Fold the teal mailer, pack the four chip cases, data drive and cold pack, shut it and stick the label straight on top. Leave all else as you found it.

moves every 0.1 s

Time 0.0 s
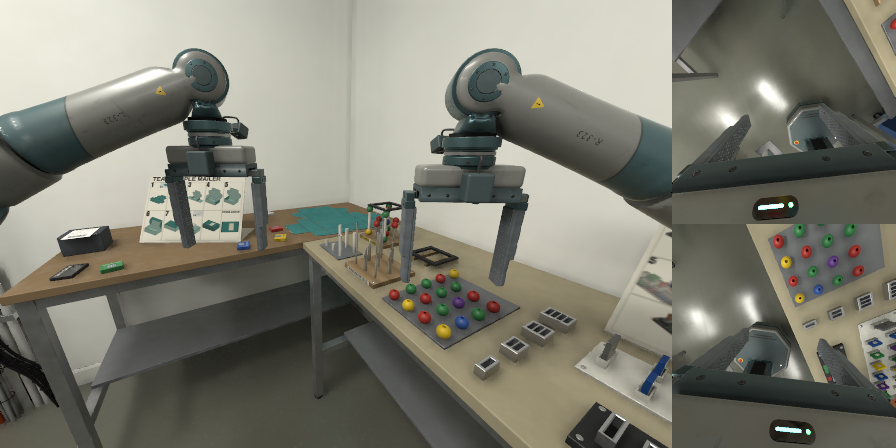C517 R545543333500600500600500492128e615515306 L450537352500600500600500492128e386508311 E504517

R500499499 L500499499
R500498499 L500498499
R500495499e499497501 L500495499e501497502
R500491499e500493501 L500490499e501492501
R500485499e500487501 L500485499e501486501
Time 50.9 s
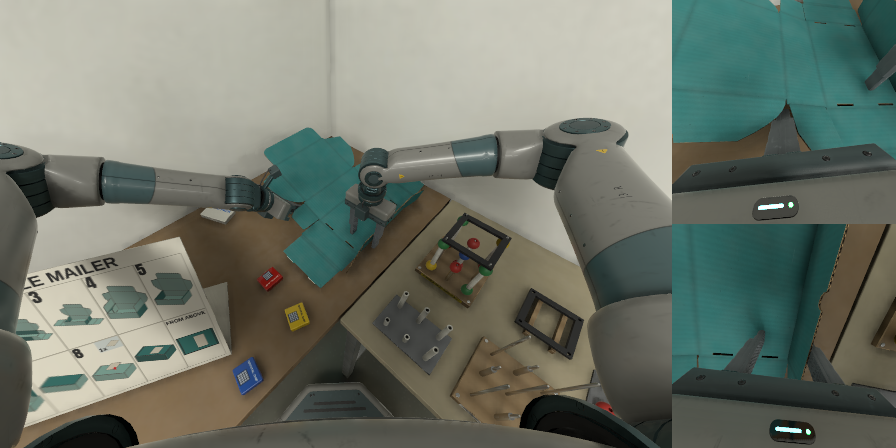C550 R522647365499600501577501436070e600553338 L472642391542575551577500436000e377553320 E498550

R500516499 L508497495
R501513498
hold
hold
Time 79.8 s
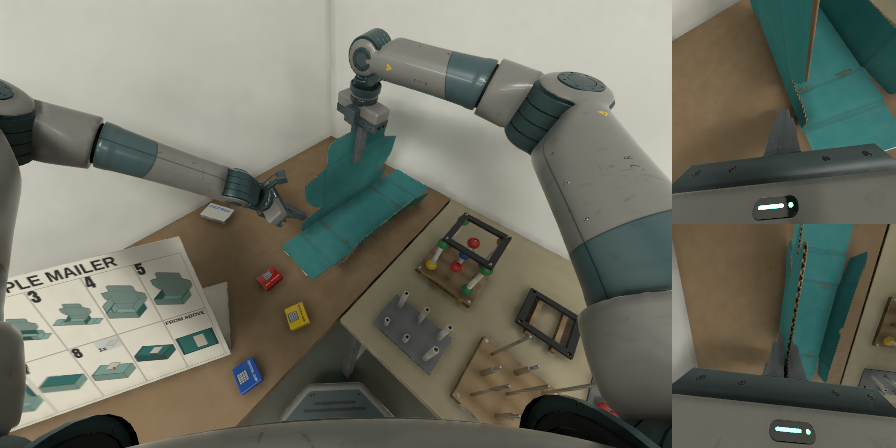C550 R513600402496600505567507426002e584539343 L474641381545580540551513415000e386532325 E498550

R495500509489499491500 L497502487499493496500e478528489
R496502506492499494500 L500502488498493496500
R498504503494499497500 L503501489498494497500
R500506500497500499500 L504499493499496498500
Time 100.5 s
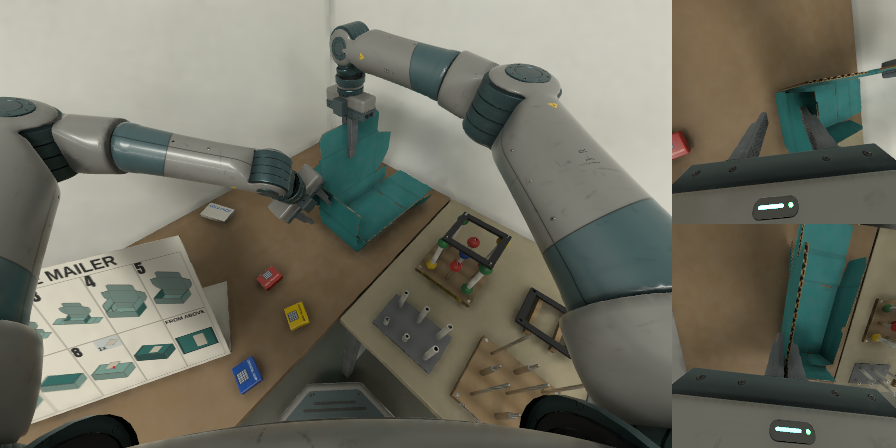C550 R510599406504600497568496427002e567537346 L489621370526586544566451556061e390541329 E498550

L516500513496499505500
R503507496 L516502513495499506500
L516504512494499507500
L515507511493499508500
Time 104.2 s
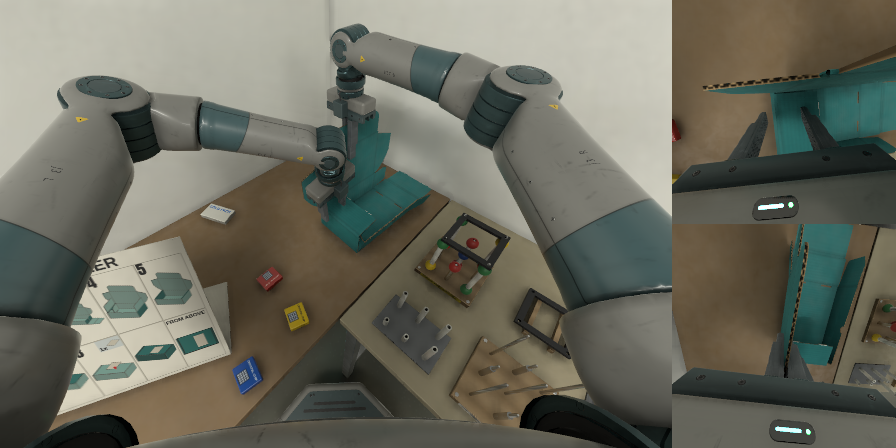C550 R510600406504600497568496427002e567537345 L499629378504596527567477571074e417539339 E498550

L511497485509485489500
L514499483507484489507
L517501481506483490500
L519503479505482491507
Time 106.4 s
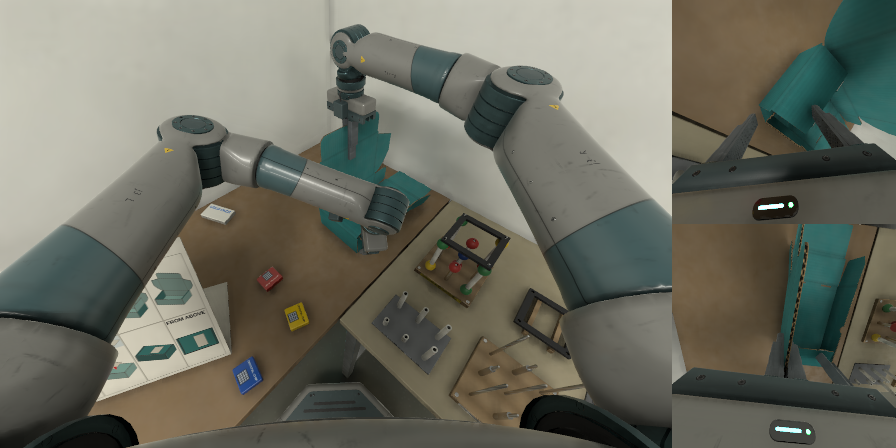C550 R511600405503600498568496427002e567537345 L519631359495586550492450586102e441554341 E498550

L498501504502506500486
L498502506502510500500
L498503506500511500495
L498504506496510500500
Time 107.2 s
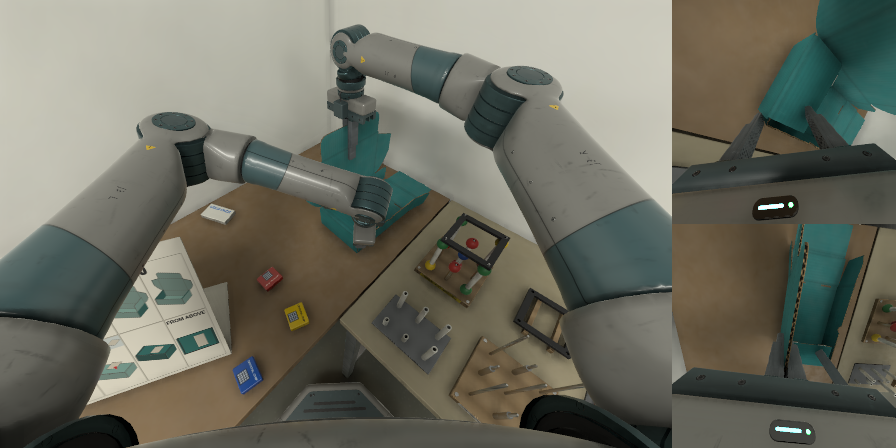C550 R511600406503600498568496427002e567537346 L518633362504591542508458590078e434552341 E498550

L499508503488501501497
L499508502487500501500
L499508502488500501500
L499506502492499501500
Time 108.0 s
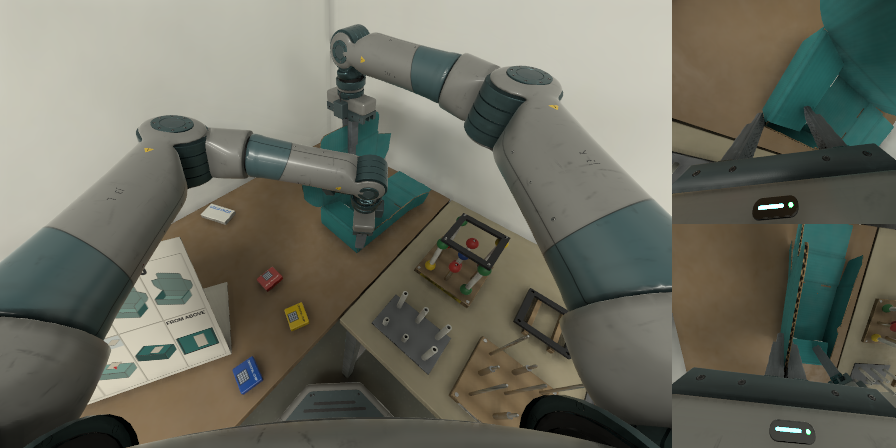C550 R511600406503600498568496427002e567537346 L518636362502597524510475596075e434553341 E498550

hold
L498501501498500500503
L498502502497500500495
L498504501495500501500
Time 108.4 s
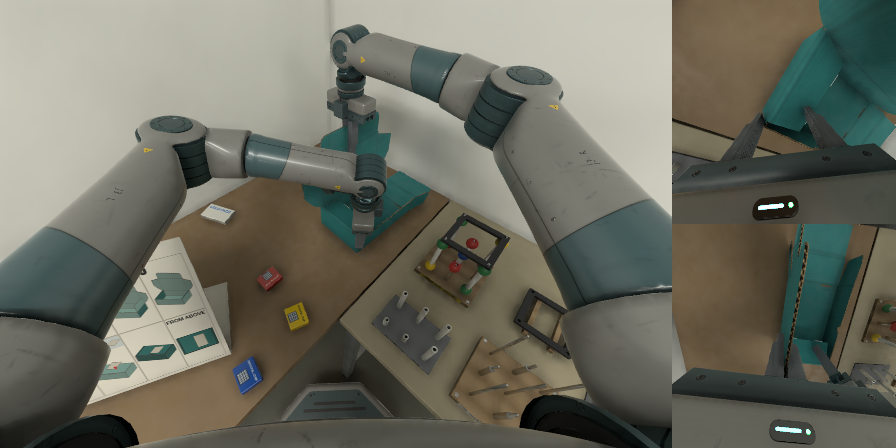C550 R511600406503600498568496427002e567537346 L518637362503597522510477597071e433554341 E498550

L498504502494499501496
L498506502493499501500
L498506502494498501496
L497507502494498501500
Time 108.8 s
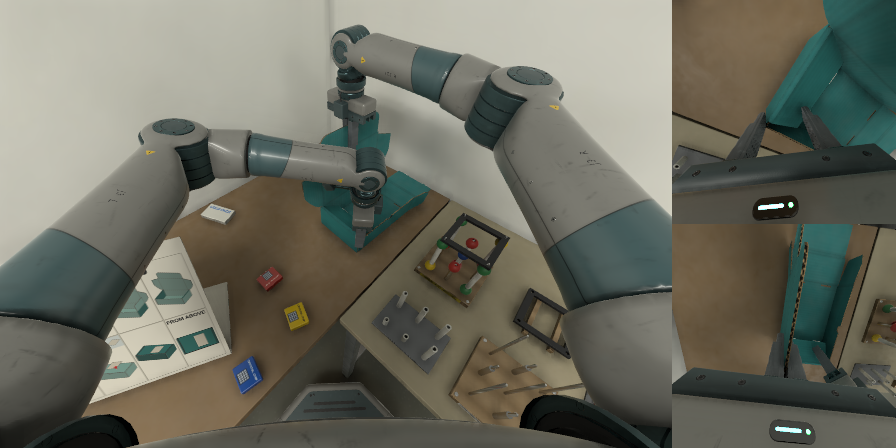C550 R511600406503600498568496427002e567538346 L518637362502599514510486599066e434555341 E498550

L497508502495497501495
L497510501496496500500
L497510502497496500500
L498509502
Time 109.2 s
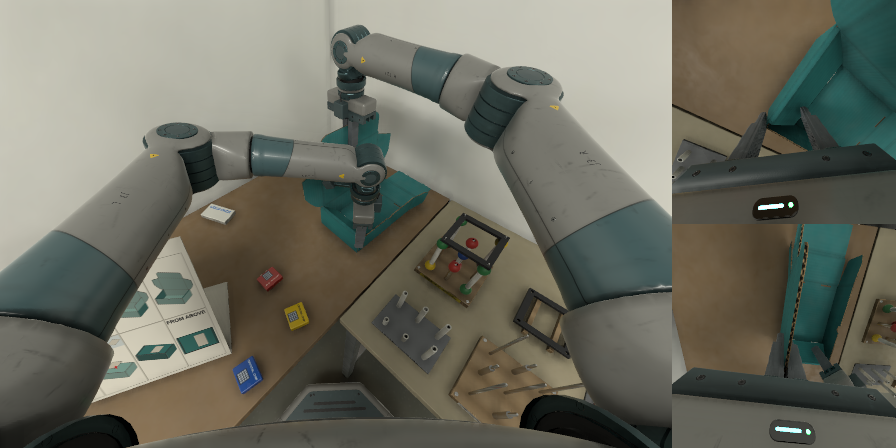C550 R511600406503600498568496427002e567538346 L517639362501600507506493600062e435557341 E498550

hold
hold
hold
L496502502501506500500
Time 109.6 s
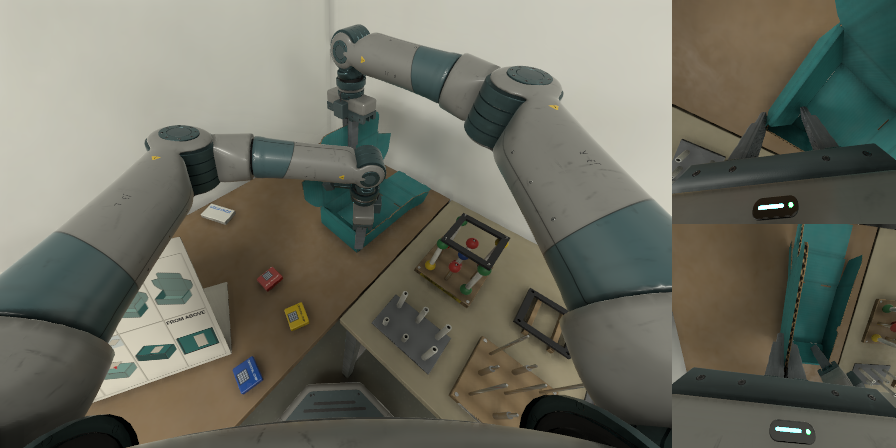C550 R511600406503600498568496427002e567537346 L517640361501600506505494600062e435558341 E498550

L493503503501514500496
L490504504502520501500
L489504506503522501496
L490503507503523500500
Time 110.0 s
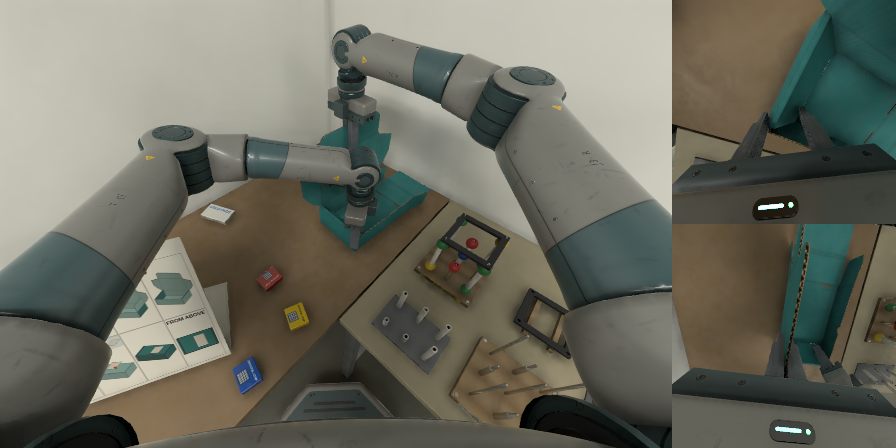C550 R510600406502600499567498426002e568538346 L515641362503600507527493596057e432557341 E498550

L490503508503523500496
L490503508502523500500e491496500
L490503509502523501496
L491502508502523501500
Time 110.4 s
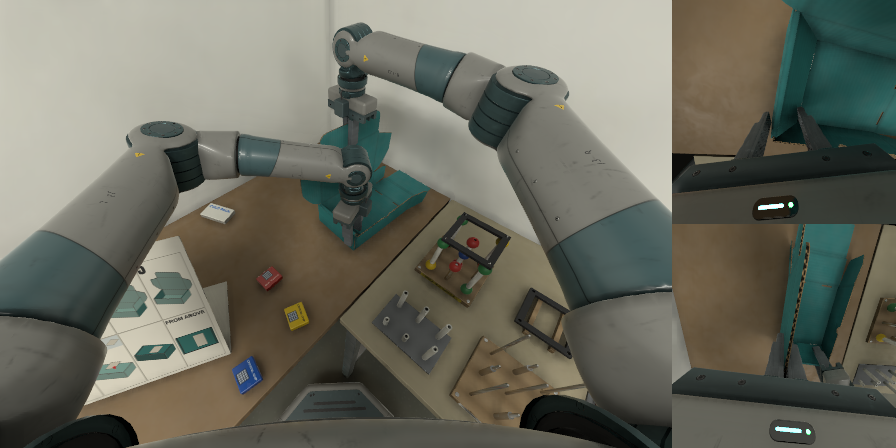C550 R510599406501600499567498426002e569537345 L513641364505600506552492585050e429555341 E498550

L492502507502523501496
L494502503501521500500
L494503500500518500496
L494504497497512504500
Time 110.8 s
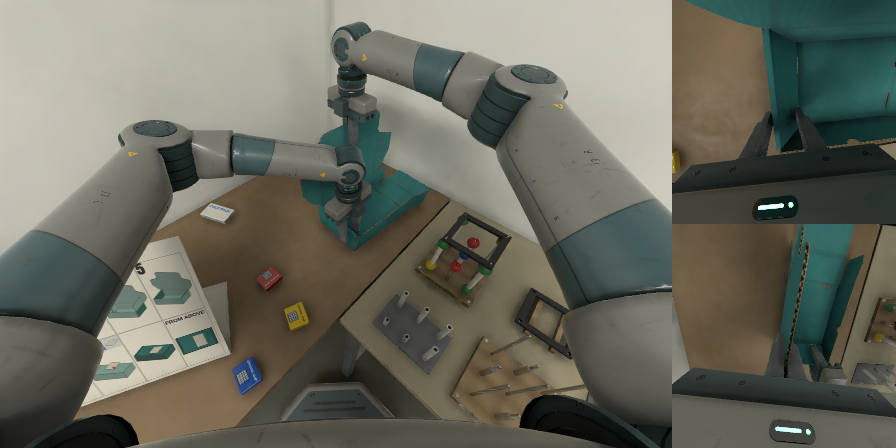C550 R510599406502600499567498426002e568537345 L511642365507600506571491570043e426555340 E498550

L494504495494506507496
L495504495494502507500
L497503496496500504496
hold
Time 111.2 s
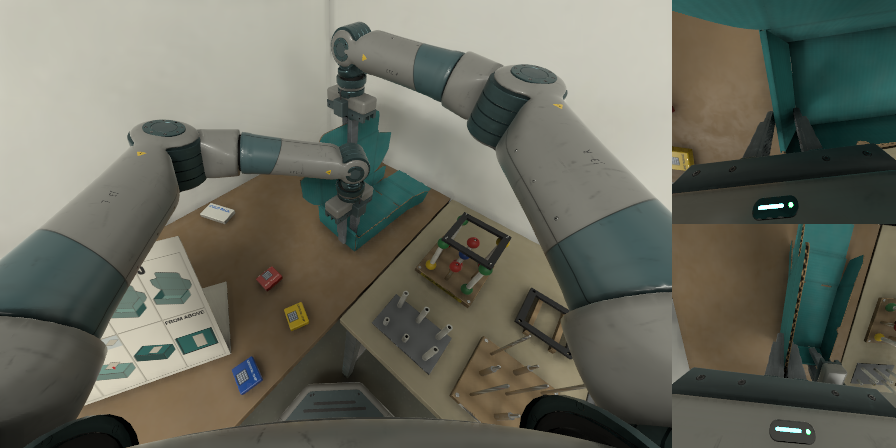C550 R510599405502600498567498426002e568537345 L509643363500600500574500568035e429555340 E498550

L499501498499500501496
hold
L499501499500500500496
hold
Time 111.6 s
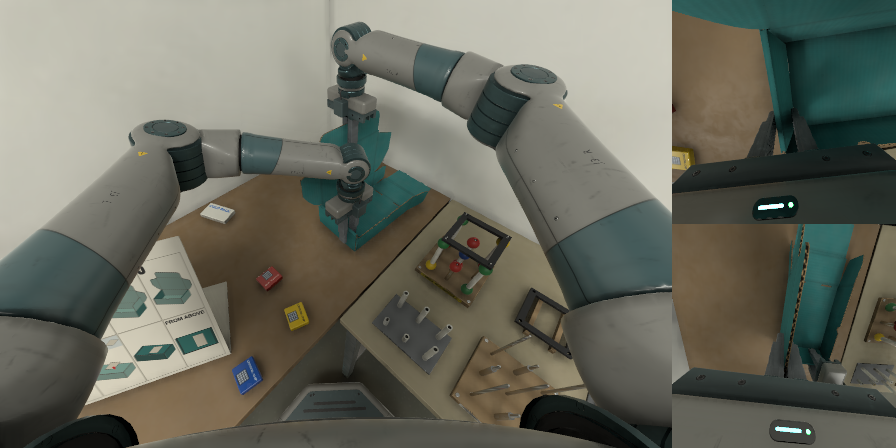C550 R510599405502600498567497426002e568537345 L509643363500600500574500568028e430555340 E498550

L499500499500500500496
hold
L500500499500499501496
hold
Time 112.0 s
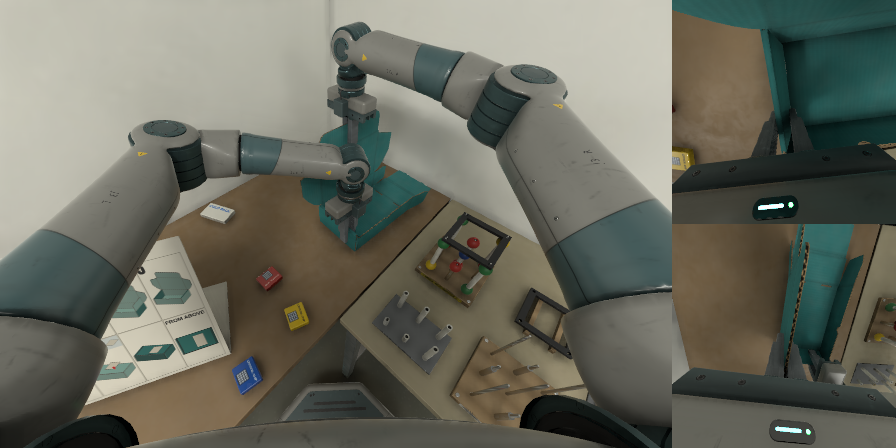C550 R510599405502600498567497426002e568537345 L509643363500600500574500568021e430555340 E498550

L500500499500500500496
hold
L500500499499500500496
hold
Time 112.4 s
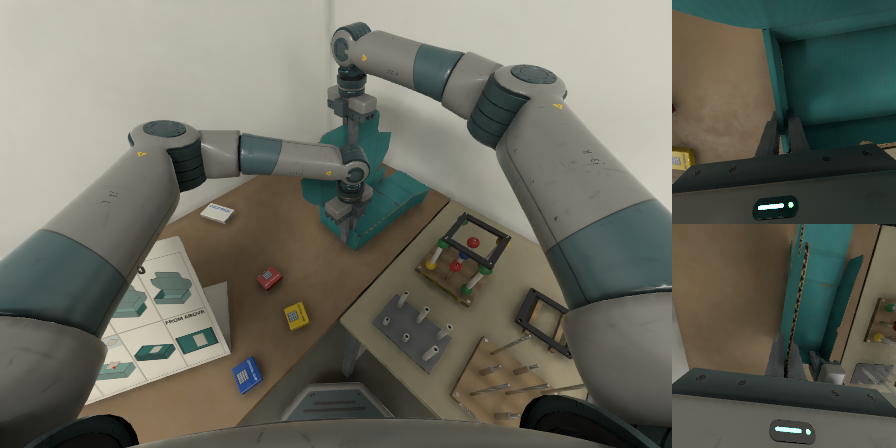C550 R510599406502600498567497426002e568537345 L509643363500600500574500568014e430555341 E498550

L500499500500499500496
hold
L500499501500500500497
hold
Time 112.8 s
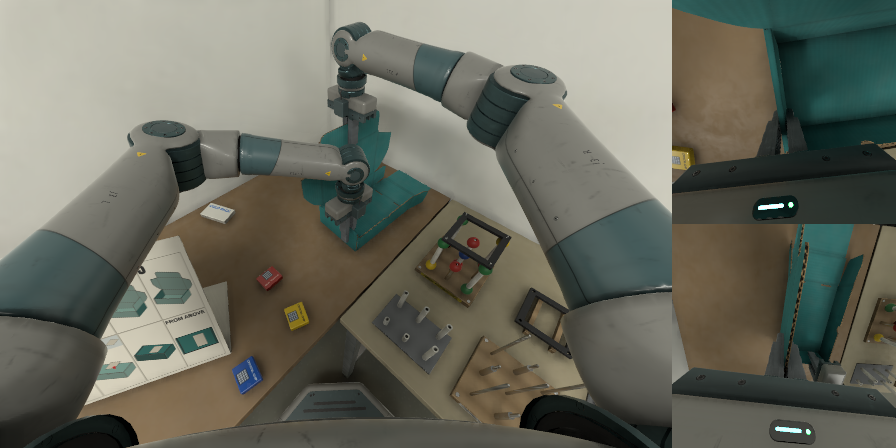C550 R510599406502600498568497426002e568537345 L509643363500600500574500568011e429555341 E498550

L500499501500500501497
hold
L500499502
hold
L500499502500500500497
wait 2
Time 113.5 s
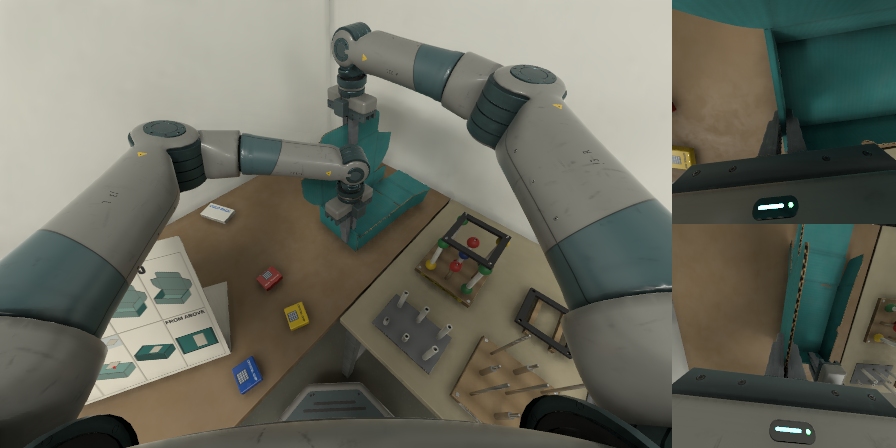C550 R510599406502600498568497426002e568537345 L509643363500600500574500568009e430555341 E498550

L500499502500500500513
hold
hold
L500500499
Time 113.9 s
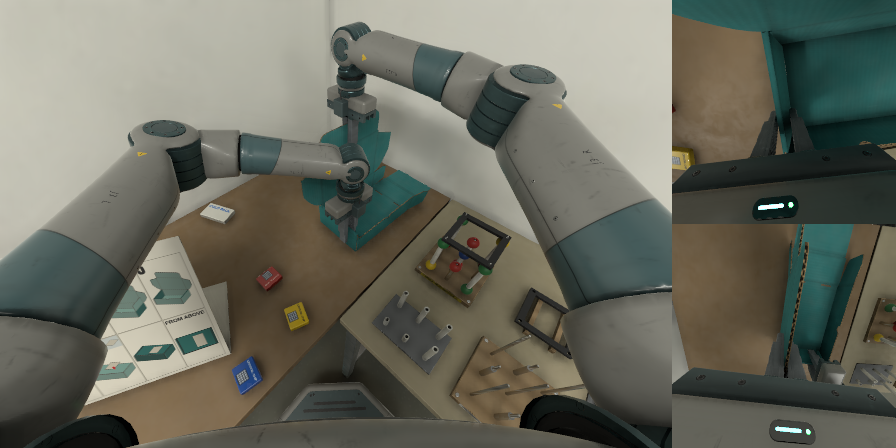C550 R510599405502600498568497426002e568537345 L509643363500600500574500568022e430555340 E498550

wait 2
L494500506501500501500
L487500512502500502503
L481499519503499503500
L479499520503499503497
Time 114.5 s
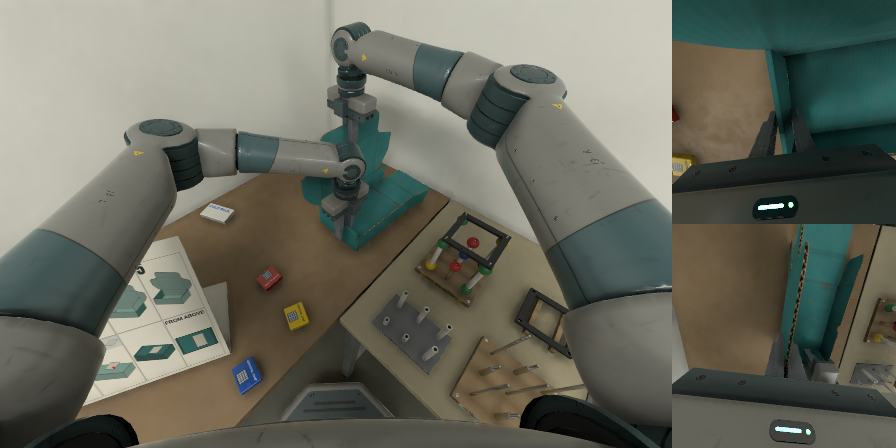C550 R510599405502600498568497426002e568537345 L505643367498600502573500568025e428555340 E498550

L479498521503500503500
L480499520503500503497
L483499517
L485499514501500501497
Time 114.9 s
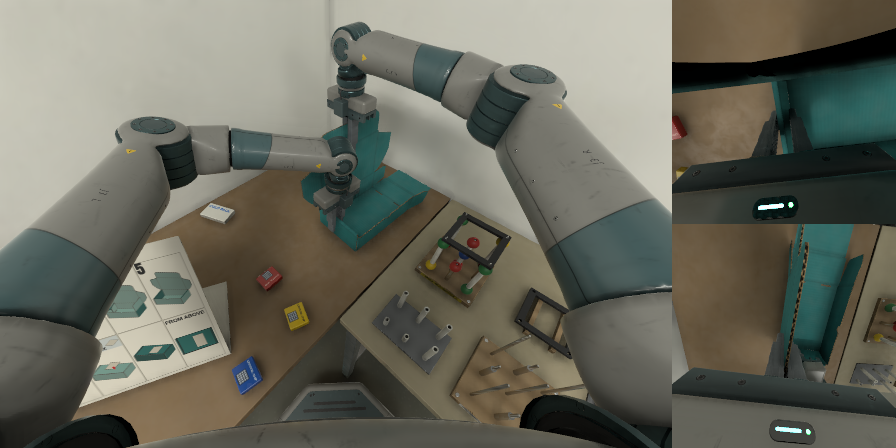C550 R510599405502600498568497426002e568537345 L499643374496600505574500568017e426554340 E498550

L490499509
L495499504500500501497
hold
L500500499500500500497
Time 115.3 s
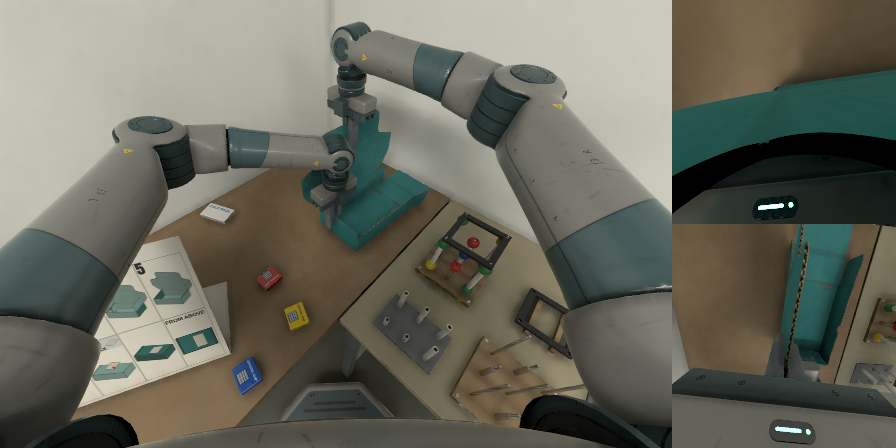C550 R510599405502600498568497426002e568537345 L497643376495600504574501568012e425553340 E498550

hold
L500500499500500500497
hold
L501500500501500500497
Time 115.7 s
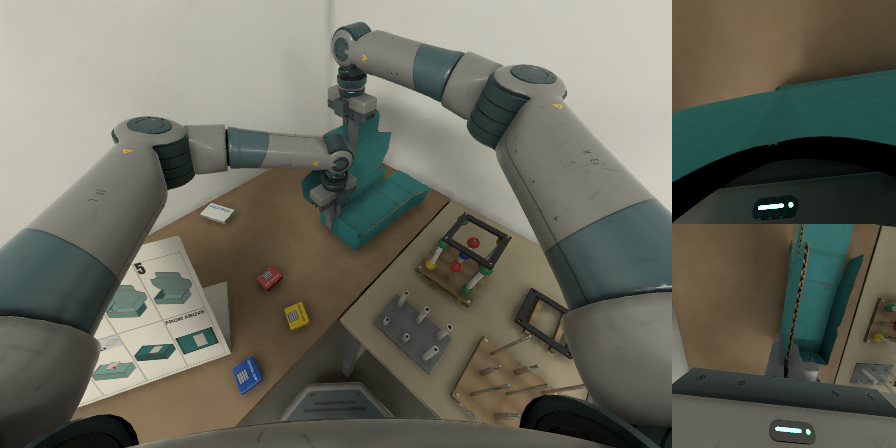C550 R510599406502600498568497426002e568537345 L497643376495600504574501568009e425553340 E498550

hold
hold
hold
R502503497498500499526
R502497497
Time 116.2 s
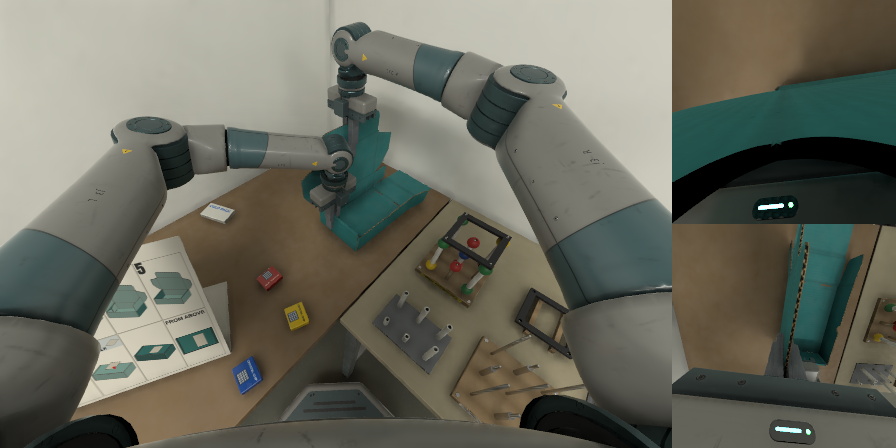C550 R511600405502600498568497426017e568537345 L497643376496600505574500568009e425553340 E498550

R501477498498500499500
R500455498
R499440498
R501435498
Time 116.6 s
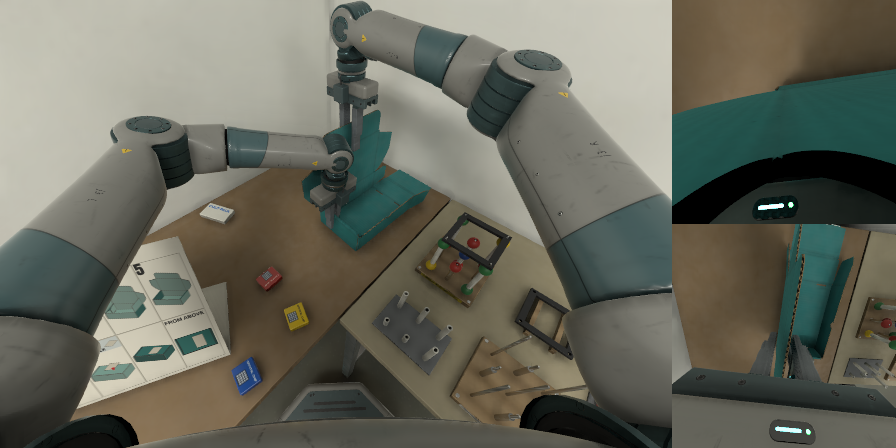C550 R510592405503600496568495427028e566531344 L497643375496600505574500568009e424553339 E498550

R503438497
R506445493500500500495
R516461483499500502500e519478495
R527478473498500504495e544484492
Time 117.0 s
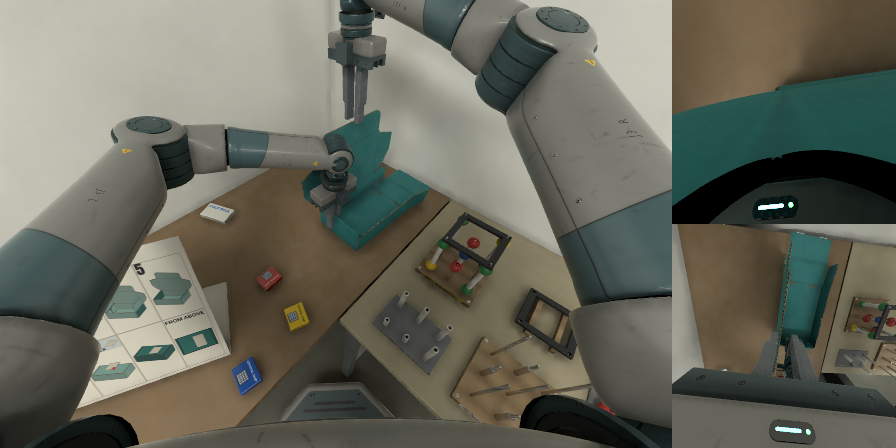C550 R512570403503600496568495427023e566520342 L497643375496600505574500568009e425553340 E498550

R536492465497500506500
R538502463496500506494
R533511463496500507500
R528520464496500507496
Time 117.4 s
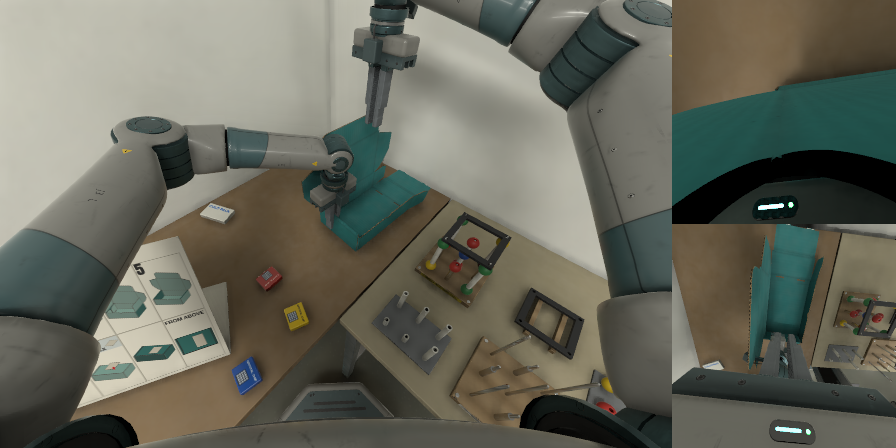C550 R523568393497600494568497427012e587519339 L497643375496600505574500568009e424553340 E498550

R523529464496500507500
R519534465496500507500
R515540466496500507500e541529488
R512543467496500507493
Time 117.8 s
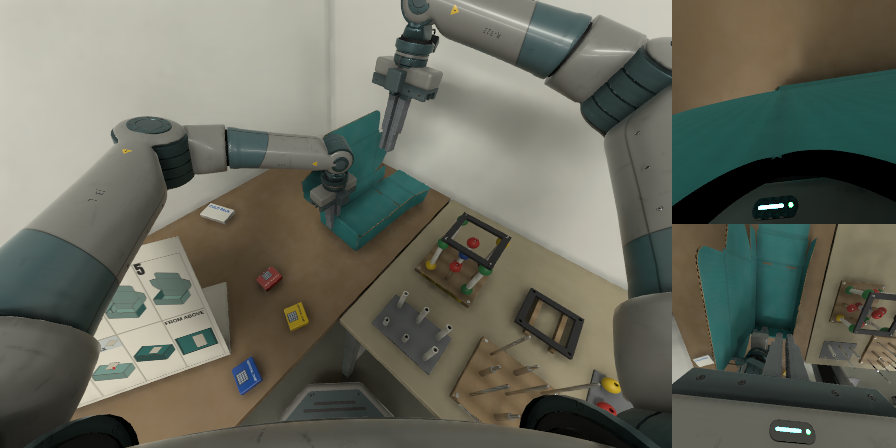C550 R531580380488599489568501427006e604528334 L497643375496600505574500568009e424553340 E498550

R509546468496500506500
R506547468496500506500
R502547470496500507500
R499546472496500507500
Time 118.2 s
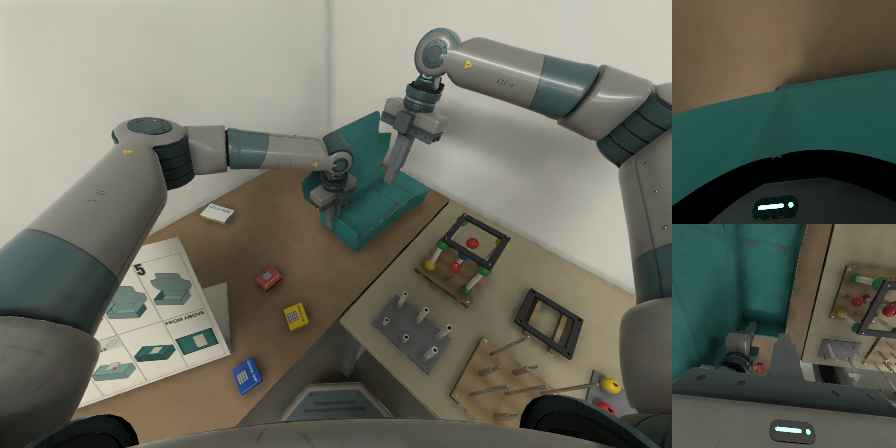C550 R534596370481597485568502427000e615539330 L497644375496600505574500568009e424554340 E498550

R497545474496500507500
R495545475496500507500
R493545478497501507500e512529491
R492546480497501507500
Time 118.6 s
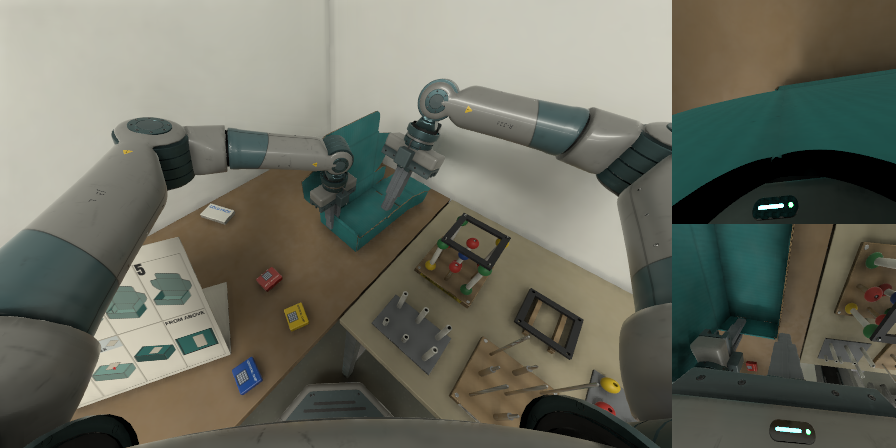C550 R533612362473594481568505426000e621550326 L497644376496600505574500568009e424554340 E498550

R491546483497500506500
R490546485496500506500
R489547487497500506500
R489545489497500506500
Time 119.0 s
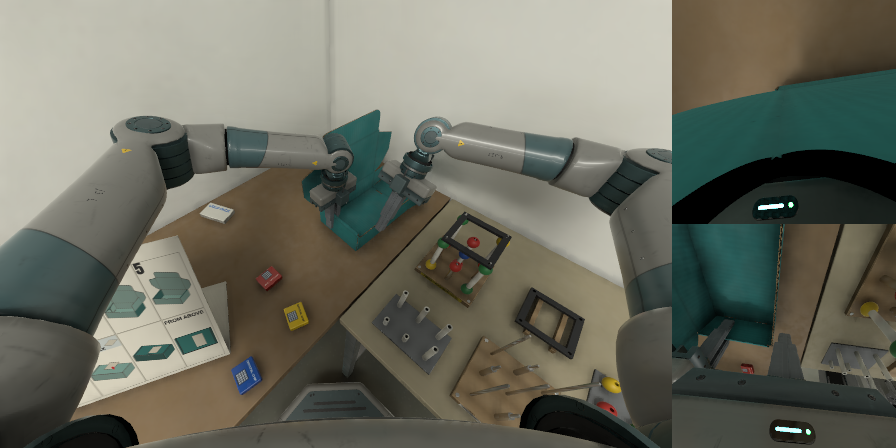C550 R530627357466591477567507426000e623560324 L497643376496600505574500568009e424553340 E498550

R492532493498500505500
hold
hold
hold
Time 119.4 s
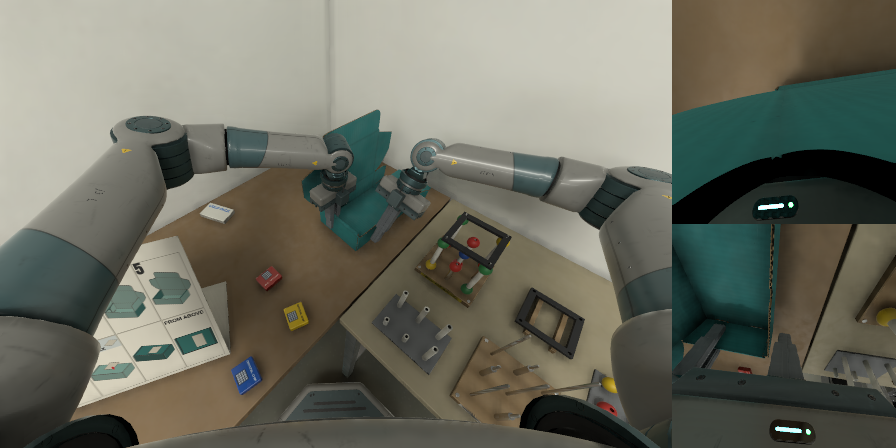C550 R528636355462589476567508426000e623565323 L497643376496600505574500568009e424553340 E498550

hold
hold
R498499499
R497499499
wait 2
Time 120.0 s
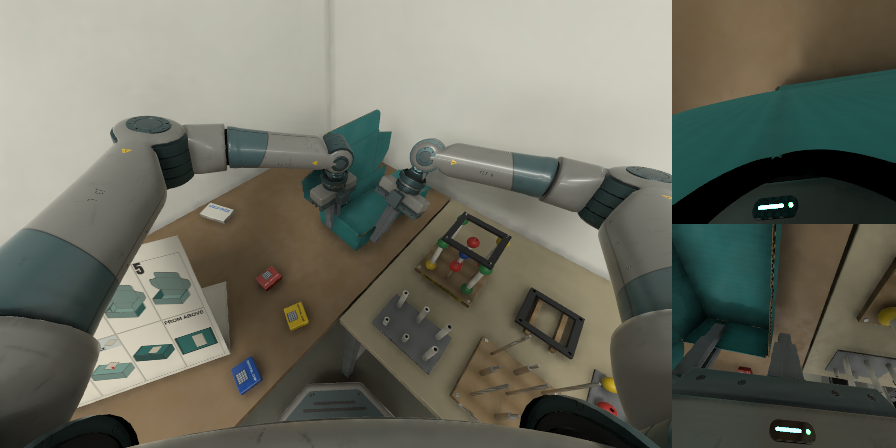C550 R527636355462589476567508426000e622565323 L497643376496600505574500568009e424553340 E498550

hold
R497498501
R495498503
R493498506
R492499507
